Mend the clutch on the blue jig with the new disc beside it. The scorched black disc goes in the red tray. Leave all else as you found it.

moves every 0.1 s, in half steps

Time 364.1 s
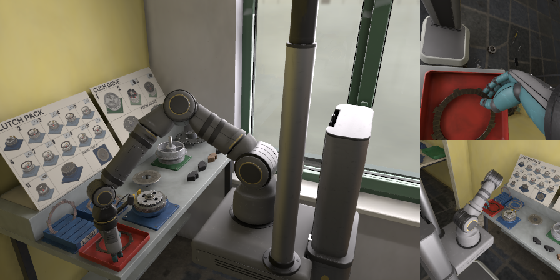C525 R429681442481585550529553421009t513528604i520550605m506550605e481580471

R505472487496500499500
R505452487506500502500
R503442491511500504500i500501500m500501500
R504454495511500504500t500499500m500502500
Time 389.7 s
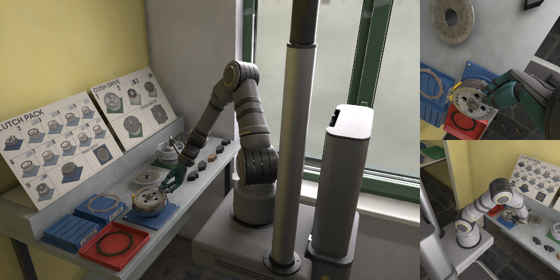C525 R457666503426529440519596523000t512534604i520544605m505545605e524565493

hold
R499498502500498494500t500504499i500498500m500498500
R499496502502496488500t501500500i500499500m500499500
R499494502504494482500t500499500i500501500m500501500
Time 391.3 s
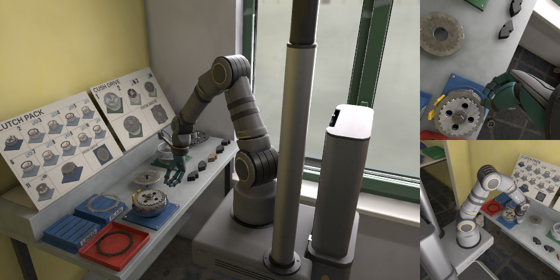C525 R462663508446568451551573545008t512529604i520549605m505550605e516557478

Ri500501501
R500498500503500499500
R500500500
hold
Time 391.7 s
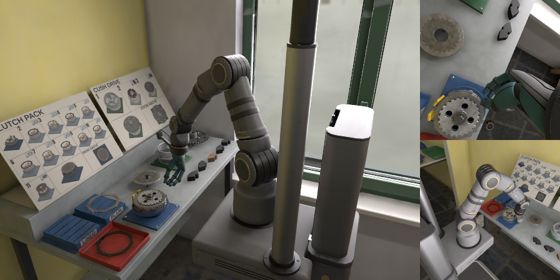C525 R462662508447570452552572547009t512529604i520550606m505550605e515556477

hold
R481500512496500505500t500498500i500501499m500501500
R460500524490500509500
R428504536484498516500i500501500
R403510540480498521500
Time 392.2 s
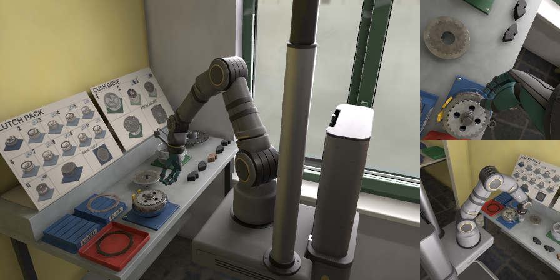C525 R456662511444565449549576544011t512527604i520551605m505551605e513559481

R386520534479498524500
R377528525476498527500
R374534515476500527500
R375536512476500527500
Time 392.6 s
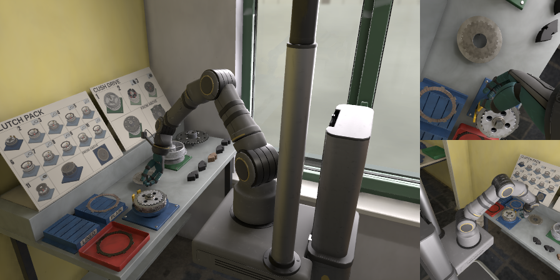C525 R437666515437550440537587534012t512527604i520551605m505551605e506571493

R390538506479500524500
R408542502485500520500
R437542497491500514500e477568530
R462540493
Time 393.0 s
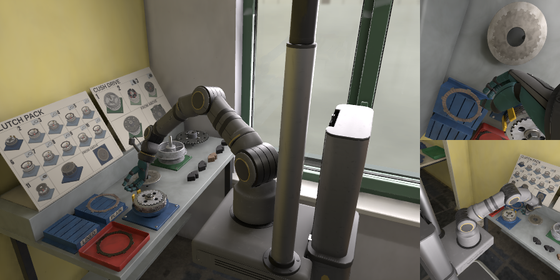C525 R420672515433536435526593524012t512527604i520551605m505551605e499585500

R481528493
R493518495
hold
hold
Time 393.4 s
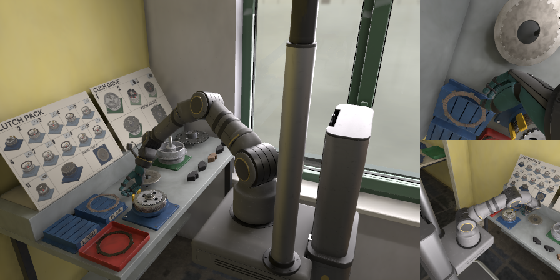C525 R418676515432535435525594524012t512527604i520551605m505551605e498589501

R500500500
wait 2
R496506494497500501500
R491514490
R486514487
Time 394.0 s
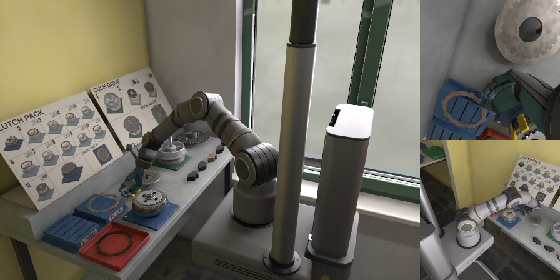C525 R418677514432534435525594523012t512527604i520551605m505551605e498590501

R485508488
R488502487
R488500487
R486498487
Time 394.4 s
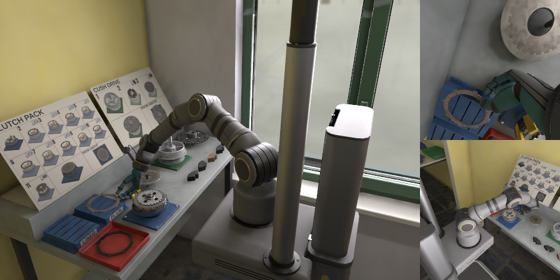C525 R415678512432534435525594523012t512527604i520551605m505551605e496591501

R486498487
hold
hold
hold
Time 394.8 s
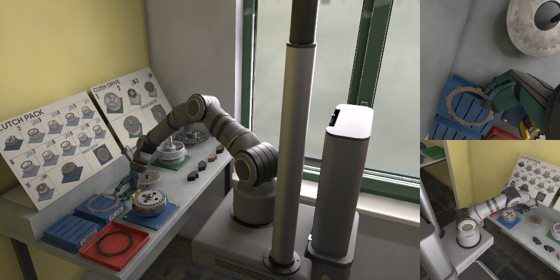C525 R413678510432534435525594523012t512527604i520551605m505551605e495591500

R500498500
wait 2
Rt500505500i500495500m500495500
hold
Rt500505500i500494500m500495500
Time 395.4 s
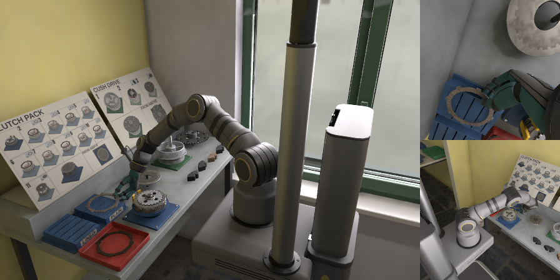C525 R413678510432534435525594523004t512531604i520547606m505547606e495591500

Rt500504500i500494500m500495500
Rt500504500m500495500
Rt501502499i499498499m500499499
Rt501507497i498497498m500498498
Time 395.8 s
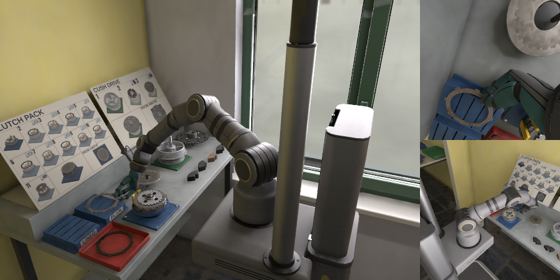C525 R413678510432534435525594523001t512531605i520544606m505545606e495591500

Rt501509496i499497498m500497497
R500496500t501511496m500495498
R500490500t501511497i500497499m500496499
R502482501497500503500t501510498
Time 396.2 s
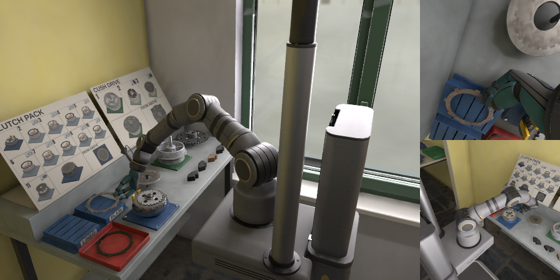C525 R413677510432533435525594523000t512532604i520543606m506544605e495590500

R505476504490500509500
R506470506483500519500
R510464508476500527500
R510464508475500529500
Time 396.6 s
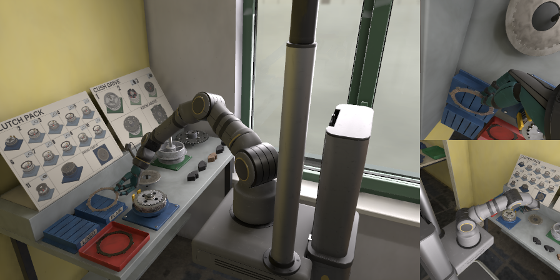C525 R414672511429520432514598513000t512532605i520542605m506544606e499591503

R510468508476500526500
R506476506483500519500
hold
Rt502511496i499499499m499496498
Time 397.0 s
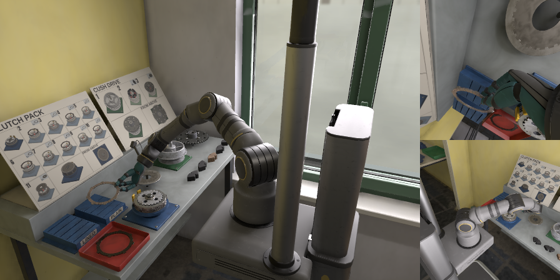C525 R415668511428506431504600504000t512532605i520542605m506544606e504593507

hold
R500498500
hold
R502498501
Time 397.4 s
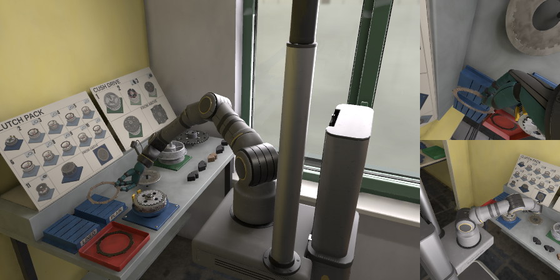C525 R415667511428506431504600504000t512532605i520542605m505544605e505593507

R513492500
R528482499
R547468497499500497500
R565460497
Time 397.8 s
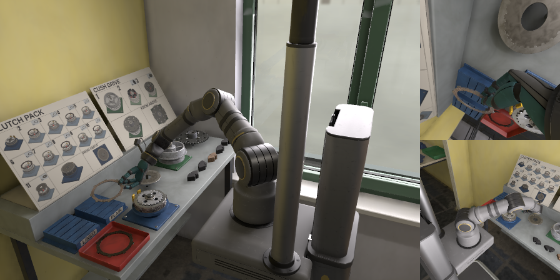C525 R420664511427506432505600504000t512532605i520542605m505544605e507590507

R579460492499500496500
R587466488500500494500
R593476484499500491500
R596486480500500489500
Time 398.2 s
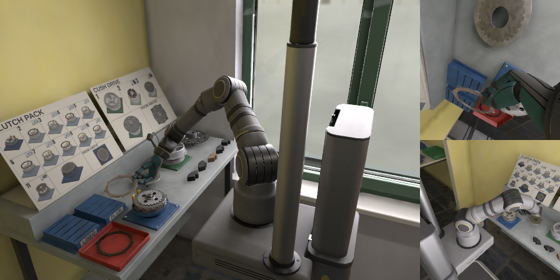C525 R434659509427509432508600504000t512532605i520542605m505544605e516579504

R595492478500498489500
R591498477498498489500
R579502479498498487500
R570506482499500485500
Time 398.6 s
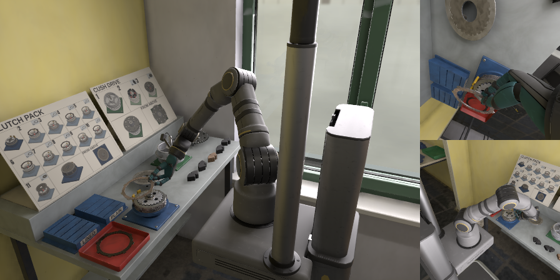C525 R449659506428513432515599503000t512532605i520542605m505544605e523571500

R556508486499500485500
R544512488498500487500e512486489
R530516492500500489500e509496499
R517518495
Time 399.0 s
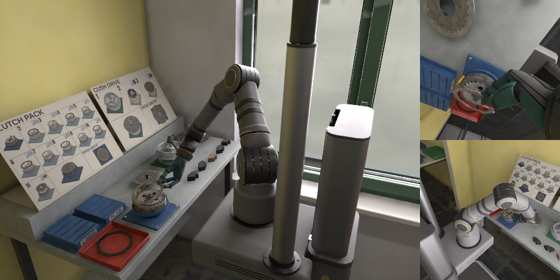C525 R456661504429518432522598503000t512532605i520542605m505544605e525568498

R507514498
hold
R500504500
Rt503511496i500500499
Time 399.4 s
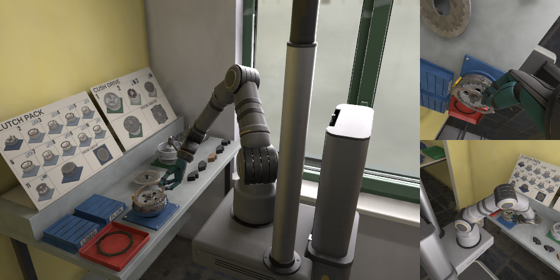C525 R457663504429519432523597503000t512532605i520542605m505544605e525569499

hold
hold
hold
R500502500500502500500
R501504503
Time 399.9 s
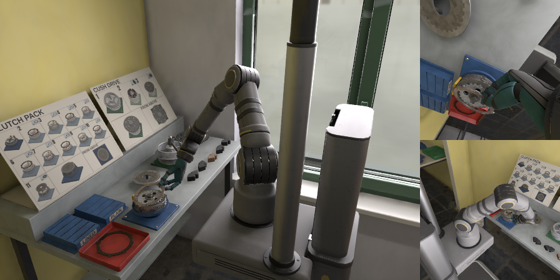C525 R457663504429519432523597503000t512532605i520542606m505544605e525569499

R501506503501502498500
R501506503501502496500
R500504500503502497500
R500504500504500495500
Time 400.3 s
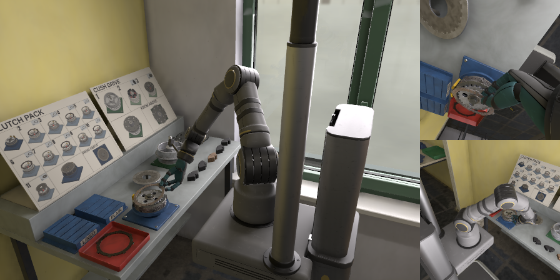C525 R457664504428520433524597503000t512532605i520542606m505544605e525569499

R500504500504500495500
R500504500504500495500
R499504502506500496500
R501502503506500494500
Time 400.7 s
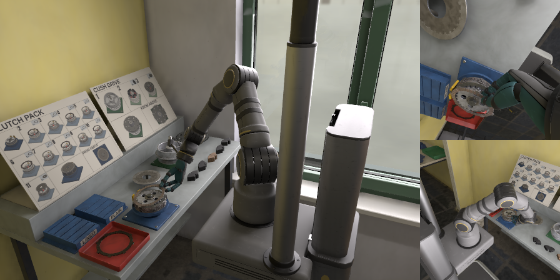C525 R457665504429524434527596506000t512532605i520543606m505544605e524568498

R501502503506500494500
R502504501505500493500
R500504500504500495500
hold
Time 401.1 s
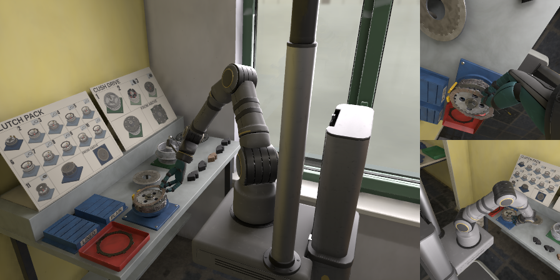C525 R457666504430528435530595509000t512532605i520543606m505544605e523568497

hold
R500500500501500498500
hold
Rt501511496
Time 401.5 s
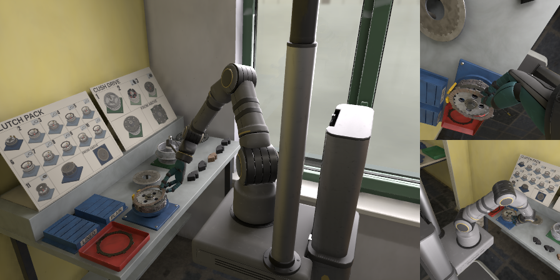C525 R457666504430529435531595510000t512532605i520543606m505544606e523567497

hold
R500498500504500501500t501505498m500498499
R500498500508498501500t501500500i500501500m500499500
R499496497516498503500t500499500m500501500
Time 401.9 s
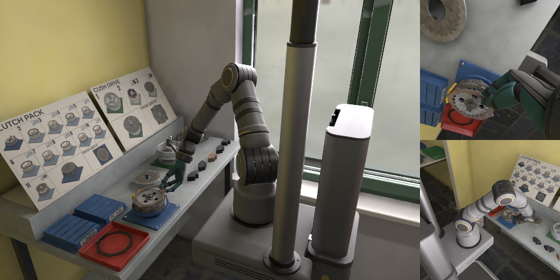C525 R458666504430531435531594512000t512531605i520542606m505545606e523567496

R498494495522496503500t500499500i500502501m500502500
R497494497525496502500t501499500i500505501m500503500
R499496497522498499500t501498500i501507502m500503500
R506498506517498495500t501496500i500508500m500504500
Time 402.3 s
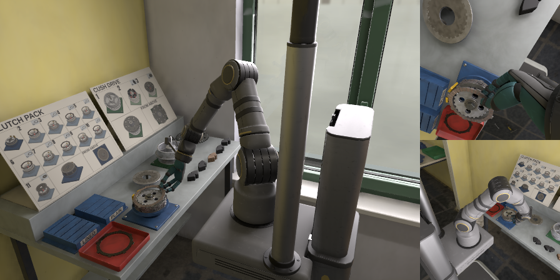C525 R457665504431538439529592525007t513529605i520548607m505548606e523563492

R517500517513500492500t500499499i500505499
R526496524513500488500i500502499
R524492521517500481500t500501500i500500499
R516484514522500474500
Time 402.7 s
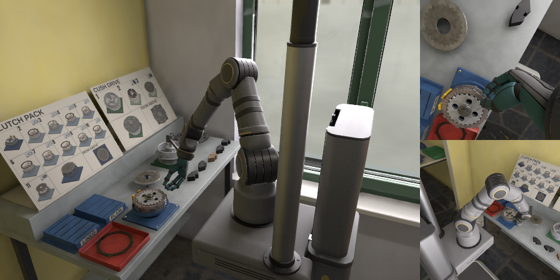C525 R461665507435549442536587532009t513528604i520550606m505550606e522561489

R506480506528500469500
R501478503528500469500
R498480499524500473500
R498486499517500481500
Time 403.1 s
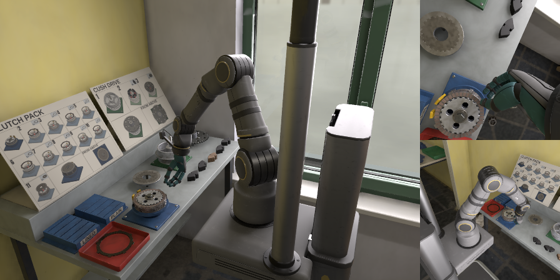C525 R462662508444567451550575544009t513528605i520550605m505550606e518557480

hold
hold
hold
hold
R495500521500506500500t500498500i500502500m500502499
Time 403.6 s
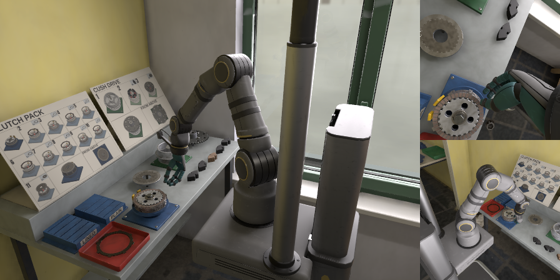C525 R462662508446570453552572546009t513528605i520550605m505550606e517556478

R491498545500516500500
R483498579497528501500m500502500
R479500603497536501500
R474506616497540503500
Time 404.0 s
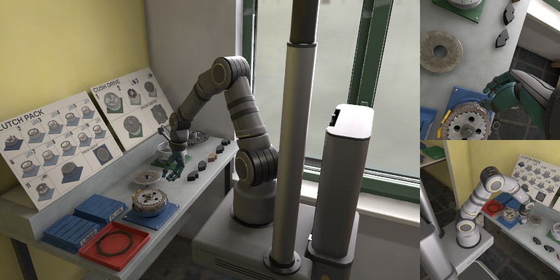C525 R459662518440569459557572539013t513526605i520552605m505552605e515559482

R475514620499540504500
R474522616499536502500
R476532610501534503500
R477540596501528503500
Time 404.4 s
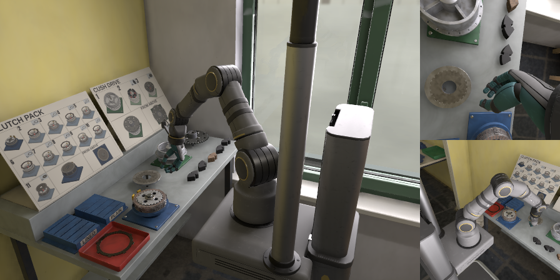C525 R455665538432568472563573525013t513526605i520552605m505552605e510567492

R481544580501524503500e483562549
R482548553499516502500
R484548533499512502500
R487546514
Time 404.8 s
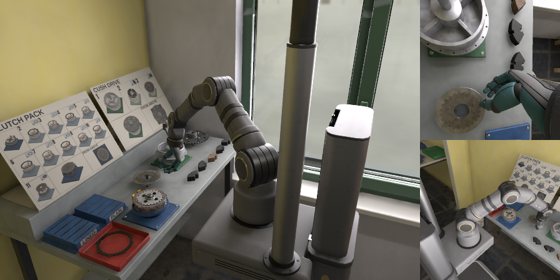C525 R452673549429567479565574518013t513526605i520552605m505552605e507577499

R490542505
R494530500
hold
hold
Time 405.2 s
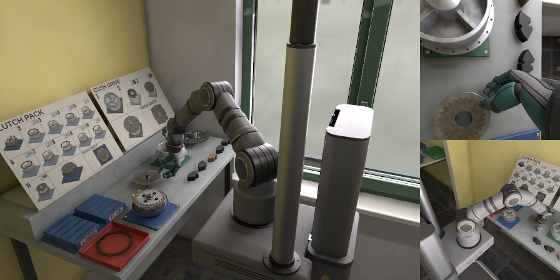C525 R450678549428567480565574517013t513526605i520552605m505552605e506581501

hold
R500500500
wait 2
R494504498501500503500
R491508497500500506500
R483508494499500508500
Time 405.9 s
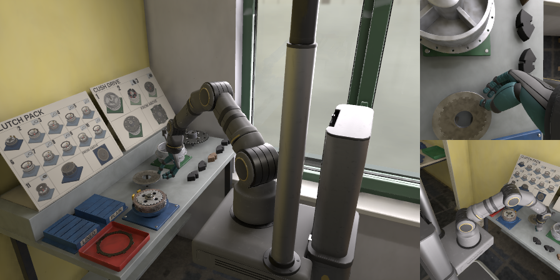C525 R450679549427566480564575517013t513526605i520552605m505552605e506581501

R479506493499500508500
R475502491499500508500
R473500493497500509500
R479496495494500517500
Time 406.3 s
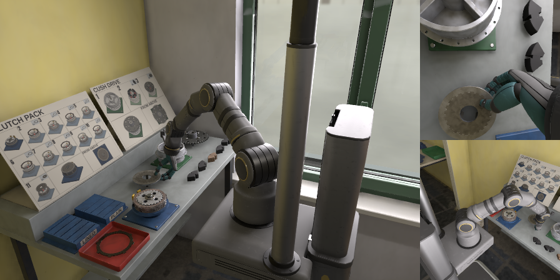C525 R446680548424562480560578517013t513526605i520552605m505552605e506582502

R486492497493500525500
R494490498493500527500
R498490499493500525500
hold
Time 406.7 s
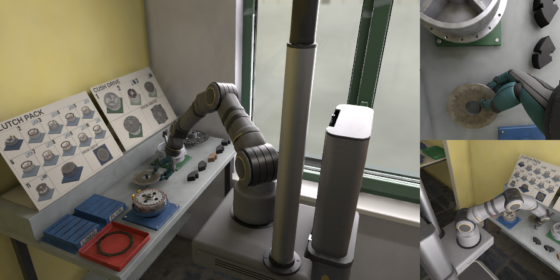C525 R444678547417551478549586513013t513526605i520552605m505553605e511583505

hold
hold
hold
R502500501497500514500t500503500i500497500m500497500
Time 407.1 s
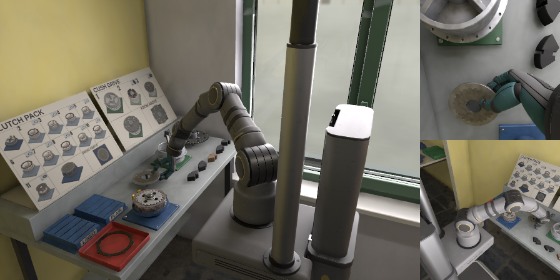C525 R444678547415547477546588512013t513526605i520552605m505553606e512583506

R502498501493500527500t500504499i500498499m500498499
R502496501491500533500t501508498i500497499m500496498
R502492501491500531500t501507498i500498499
R500494500495500521500i500498499m500497499
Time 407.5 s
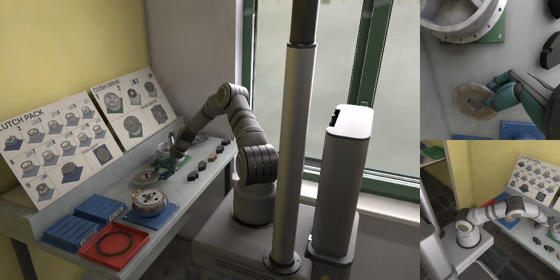C525 R444677547409533475532594509004t513533603i520549604m505550604e519586509

Rt500503499
R500498500
hold
hold
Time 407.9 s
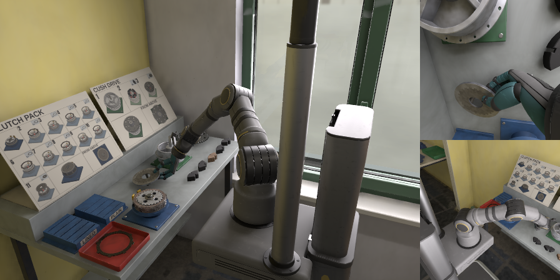C525 R444676547407528475527596508002t513534603i520549604m505549604e522587510

Rt501507497i499496499m500495498
Rt501514494i499492498m499492496
Rt502515493m499492496
Ri499492497m499492496
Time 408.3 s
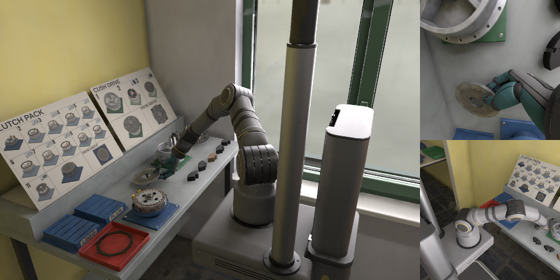C525 R444676547407528475527596508000t513536602i520547604m505548604e522587510

R500498500499500504500i498492497
R500494500499500510500
R500486500496500518500t501514494
R502478501494500523500
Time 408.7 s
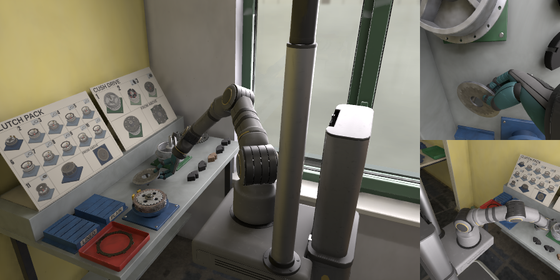C525 R444675547406524475523597507000t513536602i519547604m504547603e524588511

R500472500493500525500
R500468500493500527500t502516493i499491497m500493497
R500466500493500525500
R502472501495500520500
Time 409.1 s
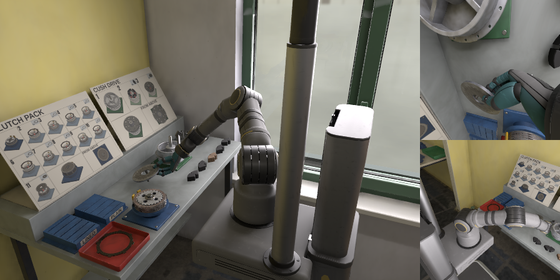C525 R443670547404509474509600503000t513535603i520547604m505547603e531590513

R502482501
hold
hold
R500498500499500502500
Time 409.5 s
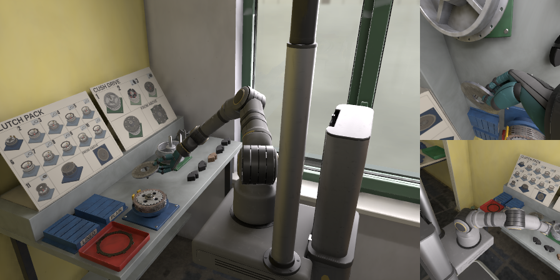C525 R444668547403504474504600502000t513535603i520547604m505547603e533591513

hold
hold
R500488489499494502500
R501476479499486502500
